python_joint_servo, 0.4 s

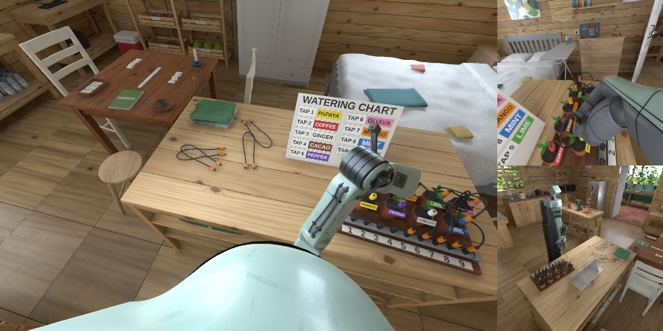R joints 25 21 135 -27 -108 67, 541 -293 1080, 62 -9 -78, -15 -99 0, 0, tips 16 44 147, 22 69 150, 8 54 75, -14 52 67. Torso joints 602. Base. Camera 102 18 1575, 59 15 -79, 25 -97 0
arm.servo_j([0.435, 0.365, 2.362, -0.470, -1.882, 1.172])
arm.gripper.move(0.000)
arm.move_thumb(0.016, 0.044, 0.147)
arm.move_index(0.022, 0.069, 0.150)
arm.move_middle(0.008, 0.054, 0.075)
arm.move_ring(-0.014, 0.052, 0.067)
torso.move(0.602)
base.move(0.000, 0.000, 0.000)

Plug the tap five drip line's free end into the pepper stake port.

arm.servo_j([0.476, 0.290, 2.459, -0.322, -1.899, 1.061])
arm.move_thumb(0.022, 0.067, 0.139)
arm.move_index(0.026, 0.046, 0.140)
